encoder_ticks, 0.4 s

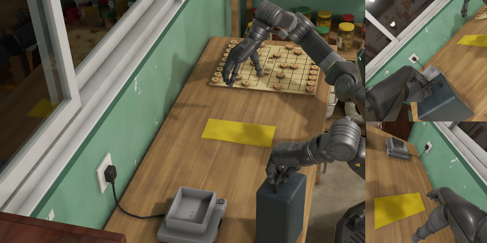R joints 47 104 21 113 104 -89 28, 452 -402 182, 0 0 -100, 100 0 0, 96, tips 15 -12 123, 21 106 124, 4 106 125, -13 107 122, -28 104 102. L joints 126 28 -51 68 96 -86 -15, 673 105 220, 11 -18 -98, -49 85 -21, 0, tips 15 -42 125, 21 -54 126, 4 -51 125, -12 -51 122, -28 -57 109. Torso joints 33. Camera 1343 969 1153, -35 -74 -57, -88 47 -7
2587,3232,2288,3336,3233,1040,2364,96,15,-12,123,21,106,124,4,106,125,-13,107,122,-28,104,102,3482,2367,1466,2824,3138,1069,1878,0,15,-42,125,21,-54,126,4,-51,125,-12,-51,122,-28,-57,109,33

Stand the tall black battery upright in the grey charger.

2588,3229,2286,3337,3231,1039,2364,96,15,-12,123,21,106,124,4,106,125,-13,107,122,-28,104,102,3504,2356,1450,2797,3145,1081,1876,0,17,-66,114,20,-43,121,4,-44,123,-12,-47,122,-27,-57,109,34
